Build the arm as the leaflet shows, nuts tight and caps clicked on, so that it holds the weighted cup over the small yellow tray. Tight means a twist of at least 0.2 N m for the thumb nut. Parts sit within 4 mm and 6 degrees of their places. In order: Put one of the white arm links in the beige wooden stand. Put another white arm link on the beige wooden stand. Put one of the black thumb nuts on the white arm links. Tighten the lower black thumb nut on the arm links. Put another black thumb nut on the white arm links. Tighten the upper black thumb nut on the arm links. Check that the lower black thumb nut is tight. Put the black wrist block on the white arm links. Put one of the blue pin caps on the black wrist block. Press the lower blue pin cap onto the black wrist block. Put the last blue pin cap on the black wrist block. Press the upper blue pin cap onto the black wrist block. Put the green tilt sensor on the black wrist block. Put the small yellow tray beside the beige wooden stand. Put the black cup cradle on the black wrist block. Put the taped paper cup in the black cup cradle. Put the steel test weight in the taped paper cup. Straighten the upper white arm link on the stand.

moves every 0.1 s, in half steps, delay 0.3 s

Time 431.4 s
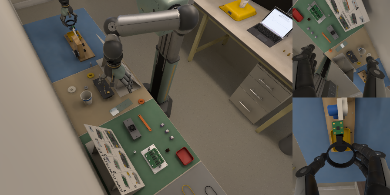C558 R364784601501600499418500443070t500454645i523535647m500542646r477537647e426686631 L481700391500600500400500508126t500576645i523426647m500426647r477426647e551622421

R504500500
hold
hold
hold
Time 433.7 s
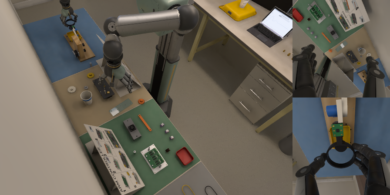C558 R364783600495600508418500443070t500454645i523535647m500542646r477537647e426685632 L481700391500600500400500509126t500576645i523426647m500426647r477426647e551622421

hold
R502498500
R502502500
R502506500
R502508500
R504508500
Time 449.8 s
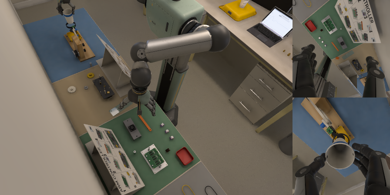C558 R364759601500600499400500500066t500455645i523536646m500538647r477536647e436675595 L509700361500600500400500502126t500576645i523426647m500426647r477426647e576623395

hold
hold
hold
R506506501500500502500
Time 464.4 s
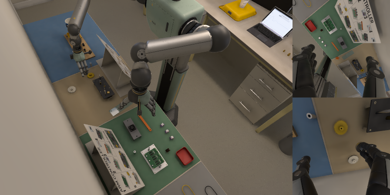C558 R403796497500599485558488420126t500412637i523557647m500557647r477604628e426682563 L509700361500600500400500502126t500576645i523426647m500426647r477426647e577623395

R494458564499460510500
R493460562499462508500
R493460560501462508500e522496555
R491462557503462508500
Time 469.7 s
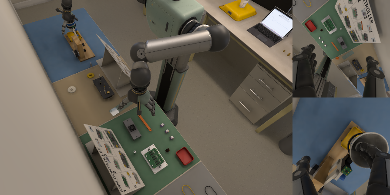C558 R364783586484599498525506597126t500412637i523556647m500557647r477604628e441679605 L509700361500600500400500502126t500576645i523426647m500426647r477426647e576623395

R504510500
R504516500
R504520500
R504522500
R504522500
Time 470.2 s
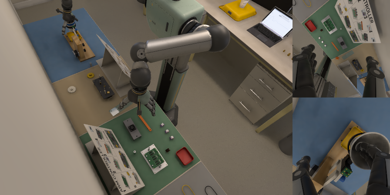C558 R364785586483599498525506597126t500412637i523556647m500557647r477604628e441679604 L509700361500600500400500502126t500576645i523426647m500426647r477426647e576623395

R502520500
R504516500
R504510498
R504508500
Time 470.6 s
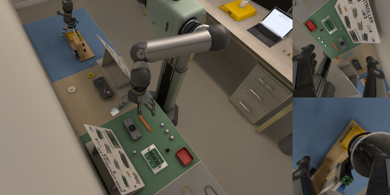C558 R364790587484599498525506597126t500412637i523556647m500557647r477604628e440681603 L509700361500600500400500502126t500576645i523426647m500426647r477426647e576623395

hold
hold
hold
Rt500497498i500487501m500501499
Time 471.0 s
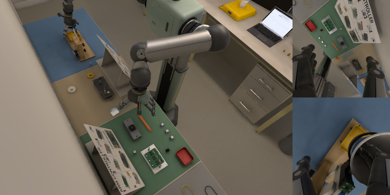C558 R364794587484599498525506597126t500412637i523556647m500557647r477604628e439682601 L509700361500600500400500502126t500576645i523426647m500426647r477426647e576623395

Rm500502498
Rm500503497
Ri500494500
Rm500501500
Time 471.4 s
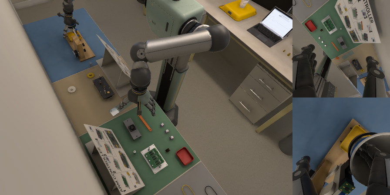C558 R364794587484599498525506597126t500412637i523555648m500557647r477604628e439683601 L509700361500600500400500502126t500576645i523426647m500426647r477426647e576623395

Rm500499502
Rt500499500m500496503
Rm500495503
Rt500499500m500498501
Rt500498499m500500499
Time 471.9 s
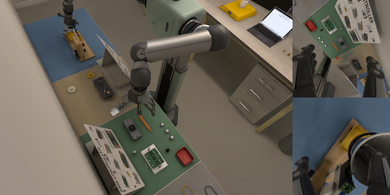C558 R364794587484599498525506597126t500409635i523542648m500559646r477604628e439683601 L509700361500600500400500502126t500576645i523426647m500426647r477426647e576623395

Rt500497498m500502499
Rt500497498
hold
R504486498
R504474498t500499499
R504462500
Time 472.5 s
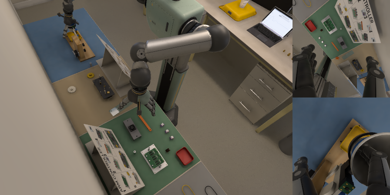C558 R364794587484599498525506597126t500406634i523542648m500557647r477604628e439683601 L509700361500600500400500502126t500576645i523426647m500426647r477426647e576623395

R504456500
R504452498
R504452498
R502454500
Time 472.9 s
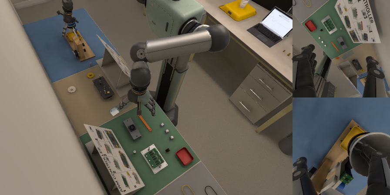C558 R364788587483599498525506597126t500405633i523542648m500557647r477604628e441681603 L509700361500600500400500502126t500576645i523426647m500426647r477426647e576623395

R502454500
R504456500
R504462500
R504470500
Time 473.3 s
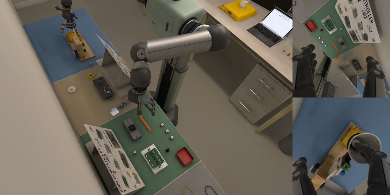C558 R364778587483599498525506597126t500404632i523542648m500558647r477604628e443679606 L509700361500600500400500502126t500576645i523426647m500426647r477426647e576623395

R504478498
R502486498
hold
hold
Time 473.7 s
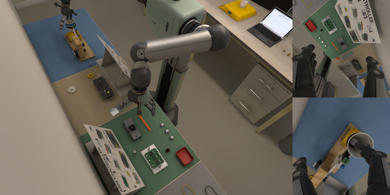C558 R364772587483599499525506597126t500404632i523542648m500558647r477604628e444677608 L509700361500600500400500502126t500576645i523426647m500426647r477426647e576623395

hold
Ri500508499
Ri500514499
Ri500514499
hold
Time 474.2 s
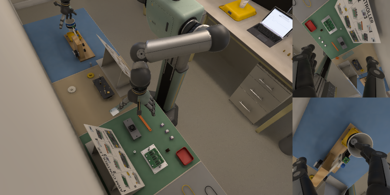C558 R364770587483599499525506597126t500404632i523542648m500558647r477604628e444677608 L509700361500600500400500502126t500576645i523426647m500426647r477426647e576623395

hold
hold
Rt500501500
hold
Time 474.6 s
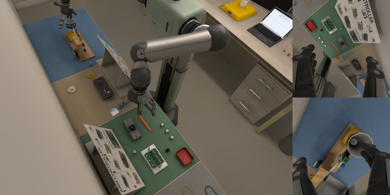C558 R364770587483599499525506597126t500405632i523556647m500558647r477604628e444677608 L509700361500600500400500502126t500576645i523426647m500426647r477426647e576623395

hold
R502502498492500503500
R502508496481500504500t500501501
R503516494475500505500
R499520492473500509500
R501526494479500508500
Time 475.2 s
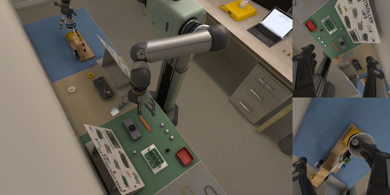C558 R364771586482598494525510596126t500406633i523557647m500558647r477604628e445677609 L509700361500600500400500502126t500576645i523426647m500426647r477426647e576623395

R502530498488500503500
R502534498494500501500
R502534496496500502500
R502532498496500504500
